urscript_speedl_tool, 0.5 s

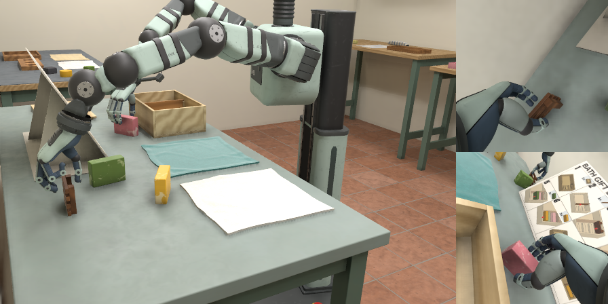R -317 371 1323, 1 100 0, -47 0 -88, 47, tips 13 10 104, 18 70 105, 3 69 105, -11 70 102. L -325 364 812, 19 98 9, 89 -21 41, 35, tips 13 -15 105, 20 -63 105, 5 -63 105, -8 -34 56. Base. Camera 423, 1 34 94, 100 -2 0

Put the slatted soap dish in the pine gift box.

speedl(in_tool([0.000, 0.000, 0.000, 0.00, 0.00, 0.00]), a=5) # right
rq_move(143) # right
set_thumb([0.000, 0.011, 0.000]) # right
set_index([0.000, -0.013, 0.000]) # right
set_middle([0.000, -0.011, 0.000]) # right
set_ring([0.000, -0.012, 0.000]) # right
speedl(in_tool([0.001, -0.002, 0.004, 0.00, 0.00, 0.00]), a=5) # left
rq_move(183) # left
set_thumb([0.000, -0.014, 0.000]) # left
set_index([0.000, 0.013, 0.002]) # left
set_middle([0.000, 0.013, 0.000]) # left
set_ring([0.000, 0.000, 0.000]) # left
set_base([0.000, 0.000, 0.000])
